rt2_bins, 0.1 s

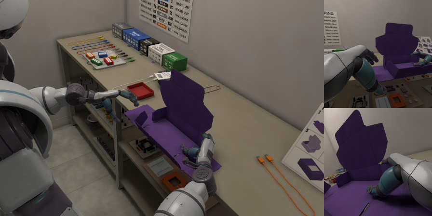R 758 -118 870, 15 88 -45, 90 6 43, 63, tips 39 20 153, 30 104 155, 6 103 155. L 600 194 910, 42 -59 -68, -88 -7 -48, 100, tips 21 2 153, 30 -119 155, 6 -118 155. Base. Camera 69 -759 1697, 51 65 -57, 81 -58 6

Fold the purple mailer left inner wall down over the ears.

0 128 128 128 128 128 128 103 128 128 128 128 128 128 128 128 128 120 133 125 133 115 131 40 128 128 128 128 128 128 128 128 128 128 128 128
